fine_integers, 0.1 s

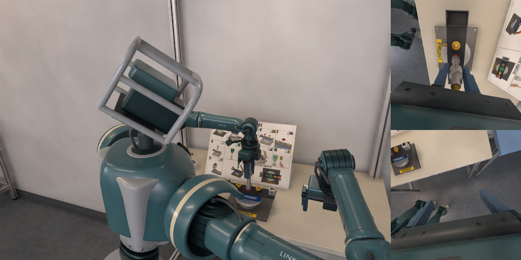R 398 -300 1104, 34 18 -92, 47 -88 1, 110. L 519 115 984, 0 0 -100, 95 32 0, 34. Base. Camera -257 -634 1644, 52 76 -39, 81 -59 -6
39844,-29990,110356,-29053,-7238,-5872,11000,51912,11513,98409,18286,25507,-11,3366,0,0,0

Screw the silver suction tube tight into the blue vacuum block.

39853,-29992,110365,-29051,-7235,-5874,11000,51919,11521,98392,18295,25516,-20,0,2,-1,0
